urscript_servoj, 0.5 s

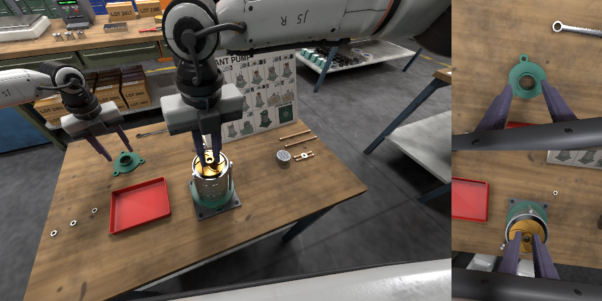R joints 111 14 -99 100 -71 83 -110, 391 -1 189, 0 0 -100, 22 -97 0, 21. L joints 97 42 -110 76 -81 76 -120, 550 302 63, 0 0 -100, 49 -87 0, 56. Torso joints 347. Base. Head -7 50. Camera 146 -9 511, 63 -8 -77, -12 -99 0
servoj([1.9299, 0.2389, -1.7225, 1.7398, -1.2373, 1.4548, -1.9119]) # right
rq_move(212) # right
servoj([1.6843, 0.7407, -1.9252, 1.3224, -1.4172, 1.3257, -2.0866]) # left
rq_move(143) # left
set_torso([0.347])
set_base([0.000, 0.000, 0.0000])
set_head([-0.1218, 0.8801])

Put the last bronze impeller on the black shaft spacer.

servoj([1.9201, 0.2388, -1.7296, 1.7428, -1.2489, 1.4456, -1.9100]) # right
rq_move(216) # right
set_base([0.000, 0.000, 0.0004])
